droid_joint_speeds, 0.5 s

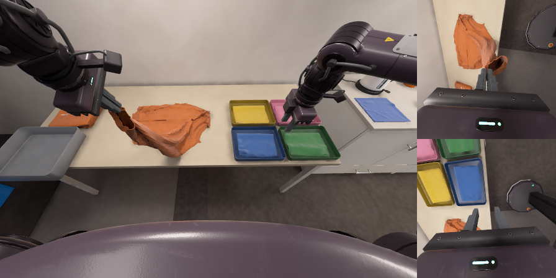R joints 124 54 -124 105 -77 13 47, 490 -303 413, 9 0 -100, -100 0 -9, 36. L joints 159 60 -121 132 -83 24 68, 406 224 582, 37 0 -93, -93 0 -37, 3. Torso joints 940. Base. Head 0 55. Camera 125 -14 841, 57 1 -82, 0 -100 -1

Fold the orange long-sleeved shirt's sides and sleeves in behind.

[0.00, 0.00, 0.00, 0.00, 0.00, 0.00, 0.00, 0.67, 0.00, 0.00, 0.00, 0.00, 0.00, 0.00, 0.00, 0.95, 0.000, 0.002, 0.000, 0.000, 0.00, 0.00]
